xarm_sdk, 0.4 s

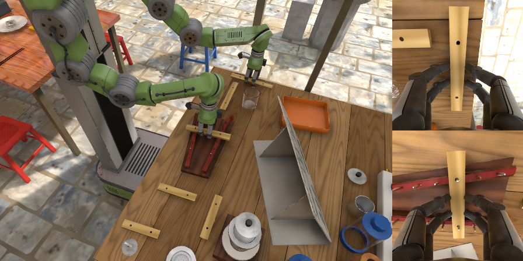R 491 -89 55, 0 0 -100, -5 100 0, 23, tips 18 -19 146, 18 20 146, -18 20 146, -18 -19 146. L 590 334 15, 0 -1 -100, 10 99 -1, 27, tips 18 21 146, 18 -22 146, -18 -22 146, -18 22 146. Base. Camera 673 -723 895, -21 58 -79, 94 34 0
right.set_servo_cartesian([491.0, -89.1, 54.6, 180.0, 0.0, -177.4])
right.set_gripper_position(155)
right.move_thumb(18.4, -19.3, 146.4)
right.move_index(18.4, 19.7, 146.1)
right.move_middle(-18.4, 19.9, 146.1)
right.move_ring(-18.4, -19.1, 146.0)
left.set_servo_cartesian([589.7, 333.8, 14.5, -179.7, 0.1, 174.2])
left.set_gripper_position(181)
left.move_thumb(18.4, 20.6, 146.3)
left.move_index(18.4, -22.2, 146.4)
left.move_middle(-18.4, -22.1, 146.5)
left.move_ring(-18.4, 22.0, 146.2)
base.move(0.0, 0.0, 0.0)

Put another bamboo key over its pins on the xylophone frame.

right.set_servo_cartesian([491.1, -89.0, 53.9, 180.0, 0.0, -177.4])
right.set_gripper_position(55)
right.move_thumb(18.5, -9.5, 143.0)
right.move_index(18.4, 5.8, 141.7)
right.move_middle(-18.4, 6.1, 141.8)
right.move_ring(-18.4, -4.5, 140.9)
left.set_servo_cartesian([588.1, 334.2, 14.3, -179.7, -0.2, 174.2])
left.set_gripper_position(62)
left.move_thumb(18.4, 12.2, 143.9)
left.move_index(18.4, -9.6, 142.8)
left.move_middle(-18.4, -9.4, 142.8)
left.move_ring(-18.4, 9.9, 142.5)
base.move(0.1, -0.1, 0.0)
